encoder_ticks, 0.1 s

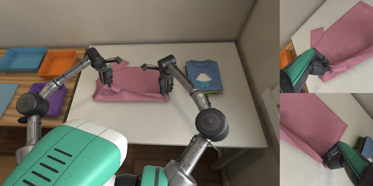R joints -41 143 61 78 111 -80 31, 611 -201 833, -53 -4 -85, 84 6 -53, 0, tips 13 39 125, 20 51 126, 4 51 125, -12 47 122, -28 49 109. L joints 122 27 -86 76 87 -94 52, 625 87 871, -42 -2 -91, -90 -6 42, 0, tips 15 -39 125, 21 -53 126, 5 -51 125, -12 -47 122, -28 -49 109. Torso joints 81. Base. Camera 89 -221 1642, 53 15 -84, 13 -99 -9
1582,3675,2747,2935,3312,1135,2398,0,13,39,125,20,51,126,4,51,125,-12,47,122,-28,49,109,3440,2354,1073,2911,3041,976,2645,0,15,-39,125,21,-53,126,5,-51,125,-12,-47,122,-28,-49,109,81,0,0,2048

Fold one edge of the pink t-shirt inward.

1569,3689,2747,2909,3323,1119,2385,0,19,70,110,19,33,117,5,44,121,-12,47,122,-28,49,109,3421,2318,1070,2828,3048,976,2599,0,19,-72,110,19,-33,117,5,-42,121,-12,-48,122,-28,-49,109,82,0,0,2048
